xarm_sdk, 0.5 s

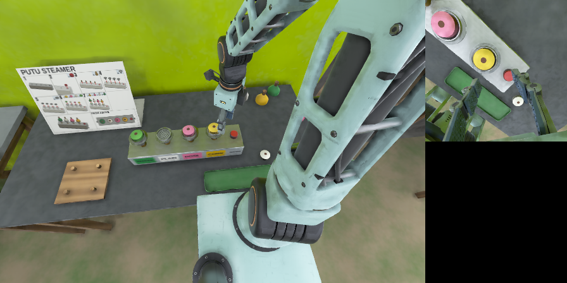R 367 51 1004, 0 1 -100, 86 -51 0, 64. Base. Head -4 60. Camera -14 130 1530, 50 -4 -87, -8 -100 0
arm.set_servo_cartesian([367.1, 51.3, 1004.2, 180.0, -0.5, 59.4])
arm.set_gripper_position(394)
base.move(0.0, 0.0, 0.0)
head.move(-4.5, 60.2)

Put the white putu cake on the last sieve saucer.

arm.set_servo_cartesian([327.9, -86.8, 978.1, 180.0, -0.1, 51.9])
arm.set_gripper_position(376)
base.move(0.1, 0.3, 0.0)
